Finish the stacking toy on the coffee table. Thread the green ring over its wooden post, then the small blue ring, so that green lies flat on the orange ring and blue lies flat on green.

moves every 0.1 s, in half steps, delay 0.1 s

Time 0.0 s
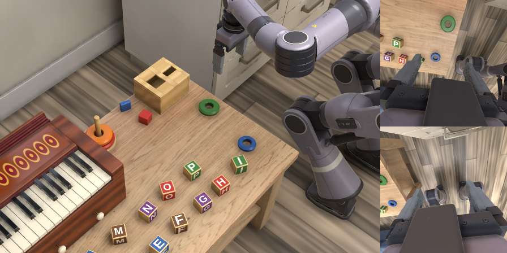C552 R583766613500600500565500576094e639705658 L535770525499600500566501575094e562699461

hold
L500500502
L499504506502502502500
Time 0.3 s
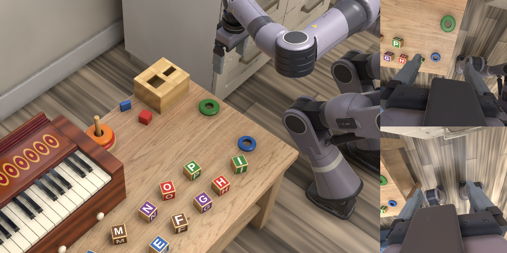C552 R583766613500600500565500576094e639705658 L535770526499600500566501575094e562699461

L497510516505504505500
L496518528507506506500
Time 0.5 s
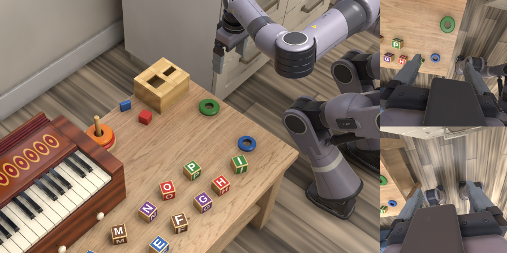C552 R583766613500600500565500576094e639705658 L535771527498600501567501574094e561700461

L494524540510508508500
L492528549514508511500
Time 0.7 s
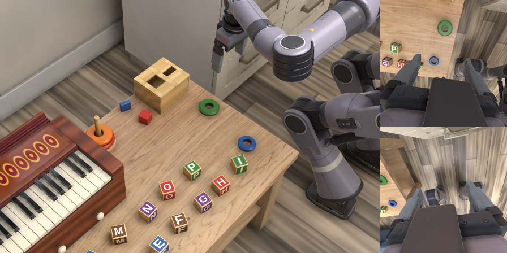C552 R583766613500600500565500576094e639705658 L534773531495600505569500573094e561705462

L492530558519508516500e500566510
L492530566523506517500e506578509
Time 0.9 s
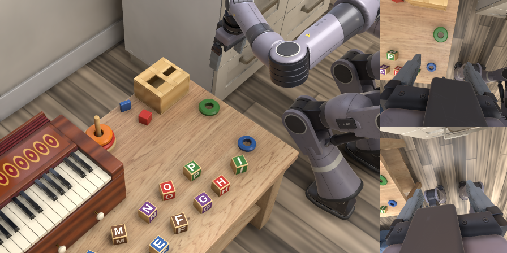C552 R583766613500600500565500576094e639705658 L533776537490599511571499570094e560712463

L494530568524504519500e512582511
L491524572528502522500e519586514
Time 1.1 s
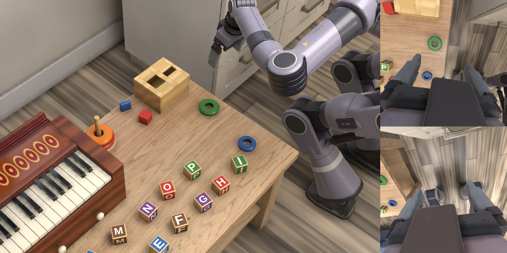C552 R583766613500600500565500576094e639705658 L532780544484597520572498569094e561720464

L489520569530498523500e532594515
L487516561530492523500e544598515
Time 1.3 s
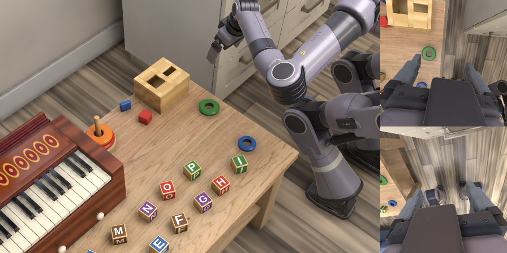C552 R583766613500600500565500576094e639705658 L531782551476593530573496569094e564730466

L485512550530486523500e556596516
L482508535528482522500e568592515
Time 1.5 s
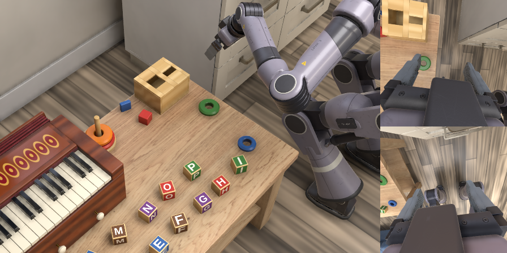C552 R583766613500600500565500576094e639705658 L530783557468587538570495571094e570740467

L478506518526478524500e578586517
L475506501522472523500e587578516
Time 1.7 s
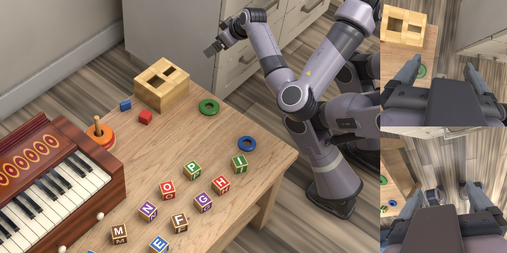C552 R583766613500600500565500576094e639705658 L528784559458580543565493576094e578749469

L477508483518468522500e590568517
L478508467512468521500e592556518
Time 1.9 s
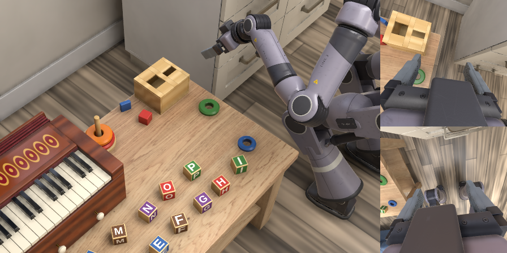C552 R583766613500600500565500576094e639705658 L526785558447573543557492582094e587756471

L481510453506468518500e592546518
L485510446503468517500e588536519
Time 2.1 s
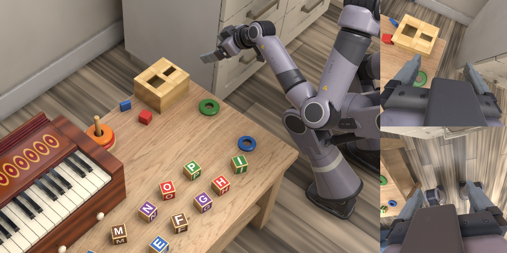C552 R583766613500600500565500576094e639705658 L524786553438568539548493588094e596761472

L490512441501470515500e582528517
L496512442498472512500e572520517
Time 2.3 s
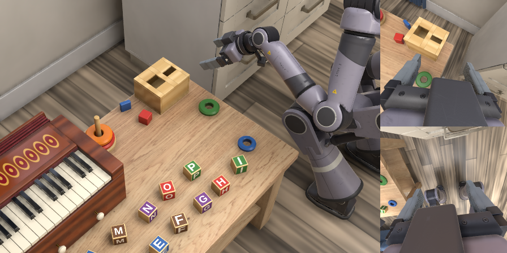C552 R583766613500600500565500576094e639705658 L523786549432565534540495591094e601763473

L499510447496476509500e560514515
L501508457496482507500e548508514
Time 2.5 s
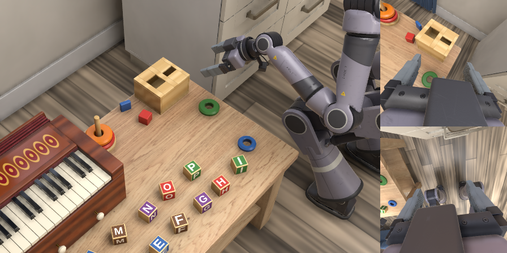C552 R583766613500600500565500576094e639705658 L522788541426562525530498595094e612766476

L501506467497488505500e535506509
L500502480497492503500
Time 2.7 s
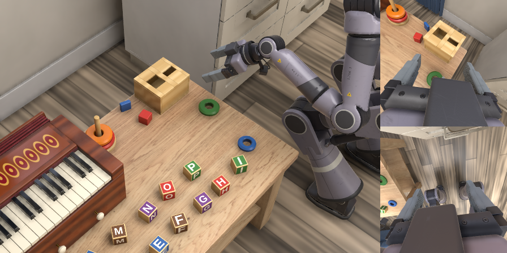C552 R583766613500600500565500576094e639705658 L523788538423561521526499597094e616766477

hold
L500502498
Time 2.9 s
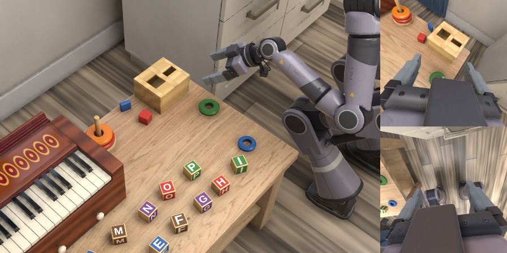C552 R583766613500600500565500576094e639705658 L523788537423561519524500597094e616767477

hold
hold
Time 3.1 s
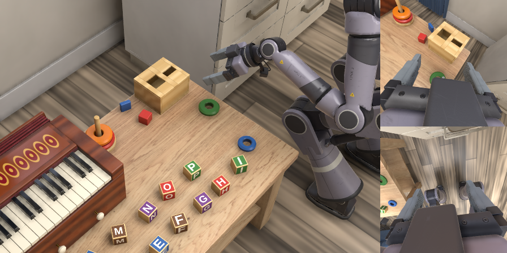C552 R583766613500600500565500576094e639705658 L523789537423561519524500597094e617766477

hold
R500506500 L500506500
R500518500e500518500 L500518500e500518502
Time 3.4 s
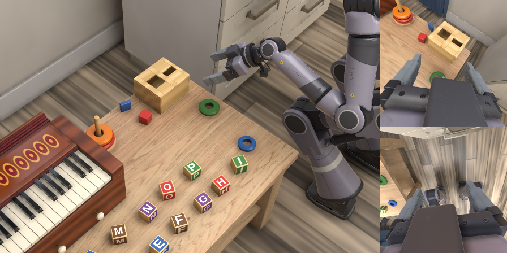C552 R583766613500600500565500576094e639705658 L523789537423561519524500597094e617767477

R500534500e500534500 L500532500e498534500
R500546500e500546500 L500544500e498546500
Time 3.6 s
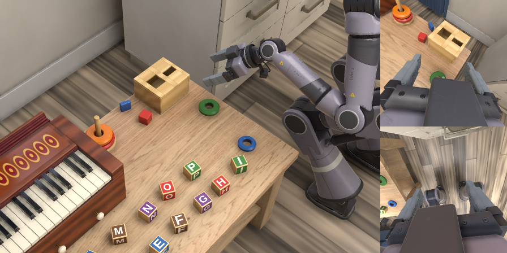C552 R583769613500600500565500576094e639709658 L523792537423561519524500597094e617770477

R500552500e500548500 L500552500e502546502
R500552500e500550500 L500554500e503546503
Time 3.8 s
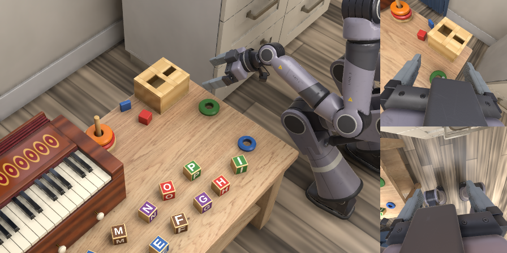C552 R583773613500600500565500576094e639711658 L523795537423561519524500597094e617772477

R500550500e500548500 L500550502e502544502
R500542500e500542500 L500542500e498542500
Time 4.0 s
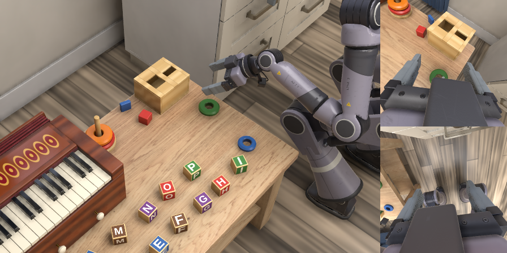C552 R583780613500600500565500576094e639719658 L522802537423561519524500597094e617779477

R500544500e500542500 L500544500e500542500
R500540500e500540500 L500540500e500542500
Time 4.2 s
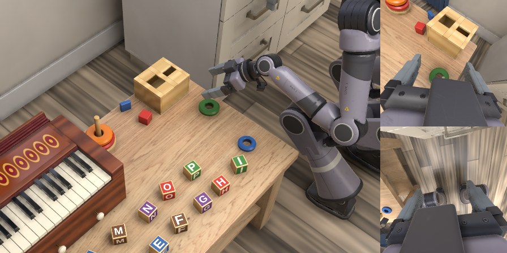C552 R583784613500600500565500576094e639723658 L523806537423561519524500597094e617784477

R500542500e500542500 L500544500e500542500
R500540500e500542500 L500540500e498542500
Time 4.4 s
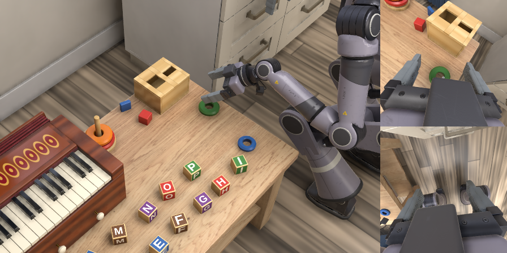C552 R583789613500600500565500576094e639727658 L523811537423561519524500597094e617788477

R500540500e500542500 L500540500e498542500
R500542500e500542500 L500540500e500542500
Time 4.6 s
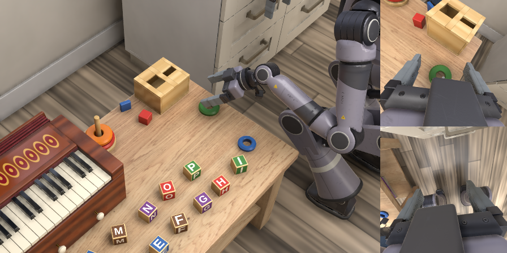C552 R583793613500600500565500576094e639732658 L523815537423561519524500597094e617793477

R500542500e500542500 L500542500e500542500
R500536500e500538500 L500536500e498542500
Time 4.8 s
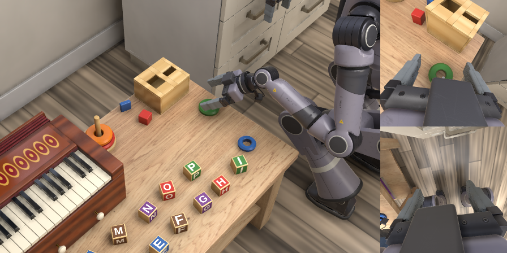C552 R583797613500600500565500576094e639736658 L522820537423561519524500597094e617797477

R500520500e500528500 L500522500e496534499
hold
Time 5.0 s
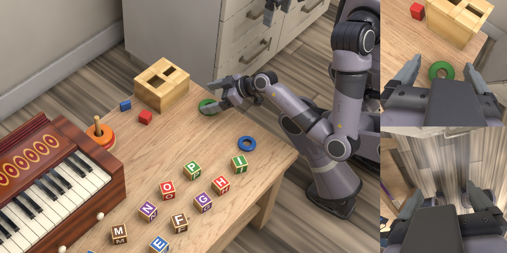C552 R583801613500600500565500576094e639740658 L523823537423561519524500597094e617801477

hold
hold
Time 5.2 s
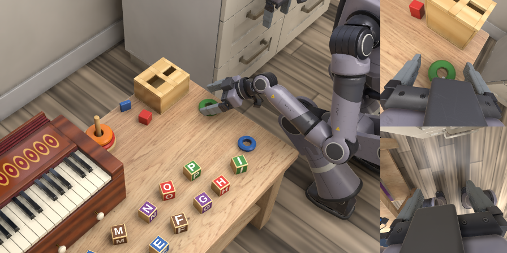C552 R583801613500600500565500576094e639740658 L522823537423561519524500597094e616801477

hold
hold
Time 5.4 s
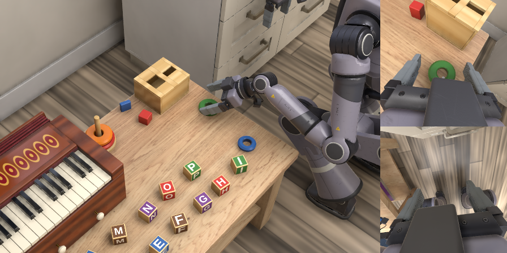C552 R583801613500600500565500576094e639740658 L522823537423561519524500597094e616801477

R500502500 L503522503500500500492
L505540505
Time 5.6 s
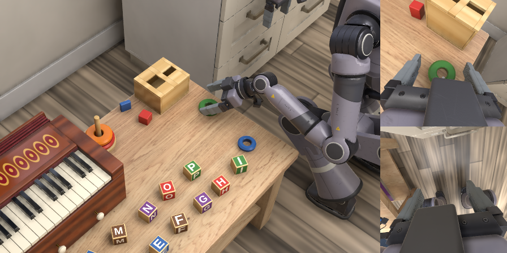C552 R583801613500600500565500576094e639740658 L522824537423560519524500597094e617801477

L505542503
L502532500
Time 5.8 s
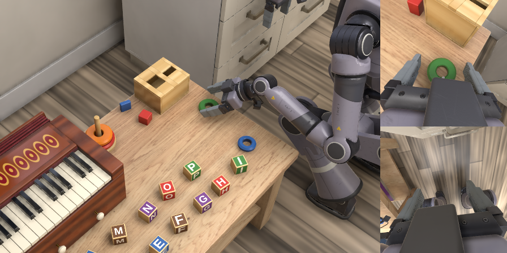C552 R583801613500600500565500576094e639740658 L523829537423561519524500597087e619802479

L500518500
hold
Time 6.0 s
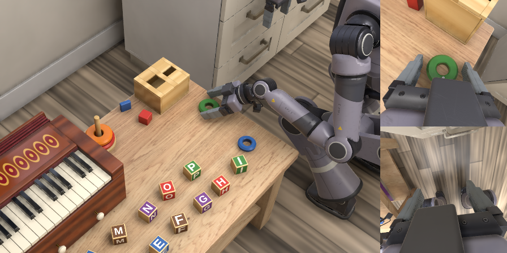C552 R583801613500600500565500576094e639740658 L523832537423561519524500597086e620802479

hold
L500502500500500498460
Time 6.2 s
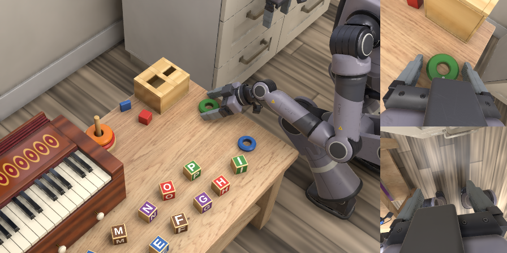C552 R583801613500600500565500576094e639740658 L523832537423561519524500597086e620802479

L500502500500500500460
L500502502500500500490
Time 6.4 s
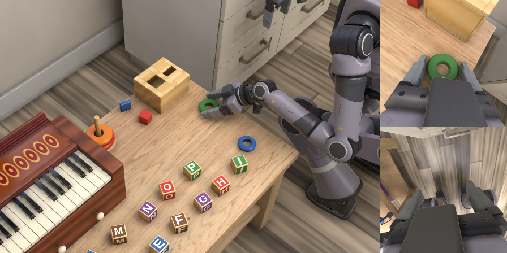C552 R583801613500600500565500576094e639740658 L523832537423561519524500597069e620802479

L500500502500500500490
L500500500500500498490
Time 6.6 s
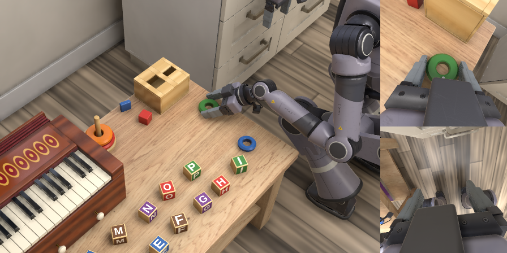C552 R583801613500600500565500576094e639740658 L523832537423561519524500597069e620802479

hold
hold
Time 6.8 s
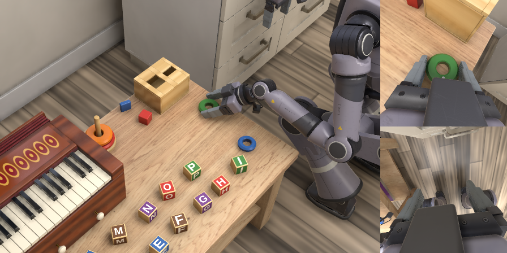C552 R583801613500600500565500576094e639740658 L523832537423561519524500597069e619802479

hold
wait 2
L498476500500496500500
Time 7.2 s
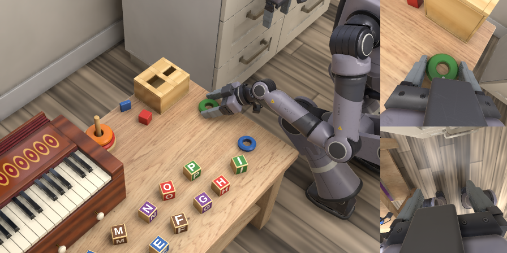C552 R583801613500600500565500576094e639740658 L523832537423561519524500597069e619802479

L493448496500492500500
L478422489500490502500
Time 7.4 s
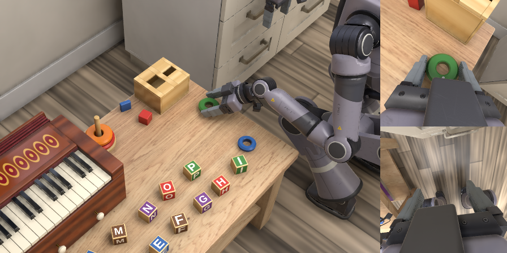C552 R583801613500600500565500576094e639740658 L523827537423561517521500598069e618803480

L461410480500488502500e444504504
L442412473500484500500e423504508
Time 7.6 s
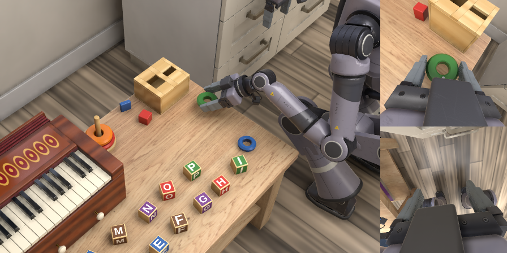C552 R583801613500600500565500576094e639740658 L520820536422561514519500598069e616803480

L427422466500484500500
L415436459500484500500
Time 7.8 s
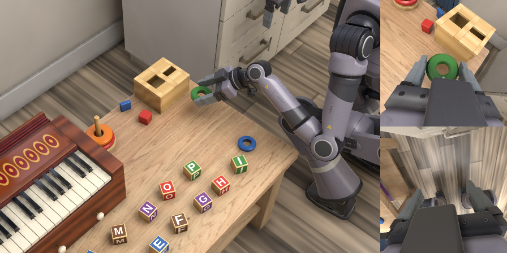C552 R583801613500600500565500576094e639740658 L511809532421561509511500599069e604803482

L407446456500484500500
L403458455500484500500
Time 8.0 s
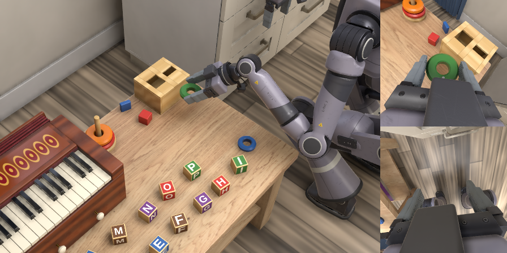C552 R583801613500600500565500576094e639740658 L502803527421561504505500600069e595802483

L399466454500484500500
L397474454500484500500
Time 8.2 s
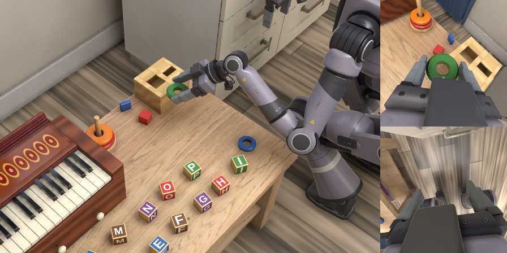C552 R583801613500600500565500576094e639740658 L491800522421561500500500600069e586800485

L397478454500484502500
L397484454500484502500
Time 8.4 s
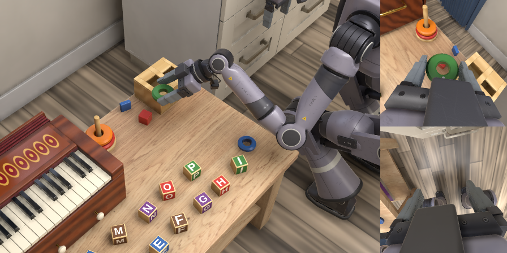C552 R583801613500600500565500576094e639740658 L481797517421561495494500600069e579797487

L395490453500484502500e432462514
L393496453500486500500e433458518
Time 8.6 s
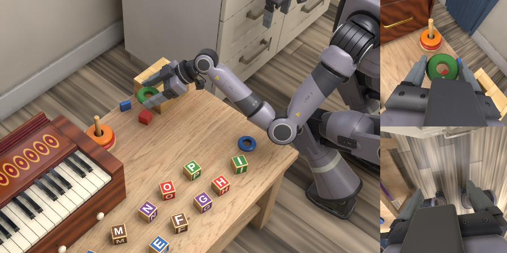C552 R583801613500600500565500576094e639740658 L470796512421561490488500599069e572793489

L395498453500486500500e435456525
L405500457500486502500
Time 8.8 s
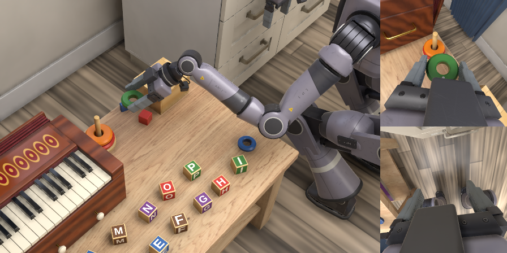C552 R583801613500600500565500576094e639740658 L458796507422561486482500598069e564789492

L414502461500488502500
L431502471500490502500
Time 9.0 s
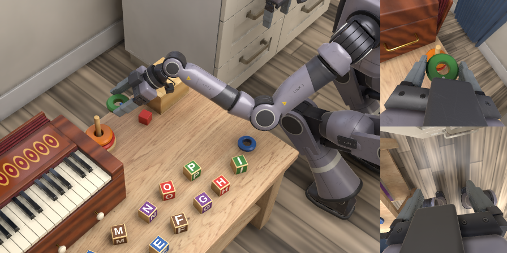C552 R583801613500600500565500576094e639740658 L449796503423561482478500597069e559784495

L447502479500492502500
L471504490
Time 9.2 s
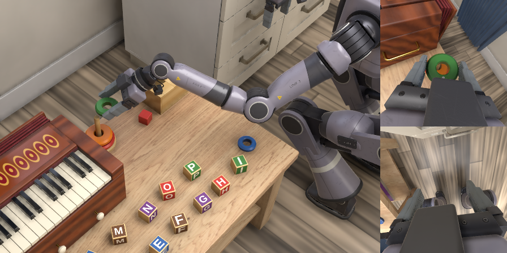C552 R583801613500600500565500576094e639740658 L444796500423561480474499597069e555780498

hold
hold
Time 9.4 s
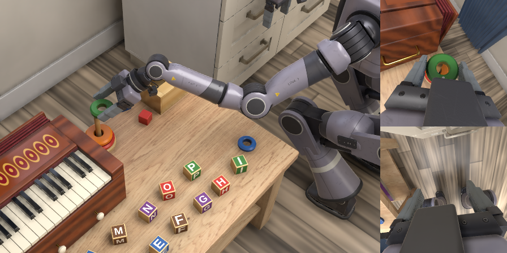C552 R583801613500600500565500576094e639740658 L442796499423560479474500597069e554779498

hold
hold
hold
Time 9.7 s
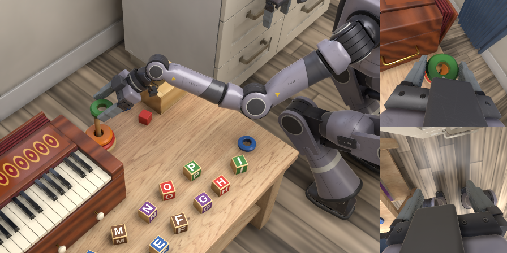C552 R583801613500600500565500576094e639740658 L442796500423560480474500597069e554779498

L498500502
hold
hold
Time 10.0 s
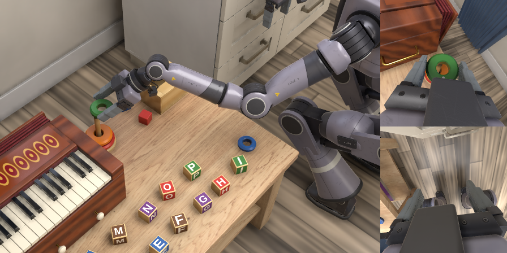C552 R583801613500600500565500576094e639740658 L442796500423560480474500597069e554779499

hold
L488504491
